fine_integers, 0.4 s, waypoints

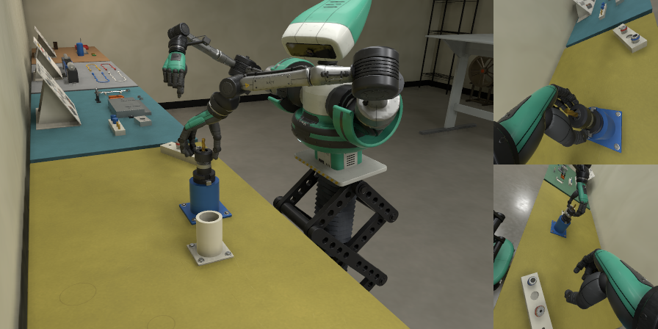R 430 -341 1121, 1 0 -100, 43 91 1, 25, tips 16 19 124, 15 74 126, 6 44 74, -10 41 66, -21 39 60. L 492 70 1043, -2 0 -100, -62 78 1, 55, tips 15 -11 124, 21 -81 126, 4 -82 125, -12 -83 122, -27 -84 110. Base. Camera 851 1095 1443, -40 -84 -37, -91 42 2
42968,-34146,112133,6832,30603,66,2461,1558,1945,12423,1523,7421,12560,647,4391,7403,-1024,4061,6637,-2149,3860,5991,49169,6992,104332,10265,-29524,-26,5520,1486,-1145,12429,2102,-8142,12566,416,-8186,12530,-1227,-8258,12191,-2716,-8381,10958,0,0,0

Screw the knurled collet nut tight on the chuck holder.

42991,-34152,112136,6832,30596,67,2425,1568,2004,12424,1516,7331,12555,646,4397,7419,-1028,4068,6641,-2104,3911,5951,49169,6928,104362,19946,-24084,99,5512,1470,-1156,12429,2143,-8216,12566,415,-8203,12576,-1226,-8206,12191,-2720,-8358,10953,-12,38,9
